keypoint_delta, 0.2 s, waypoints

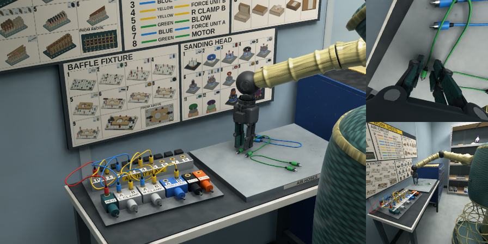R 210 877 1766, -4 100 -6, 78 -1 -63, 25. Base. Camera 931, -1 41 91, 100 2 0

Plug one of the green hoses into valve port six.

R500513500499499500499499500 B500500500
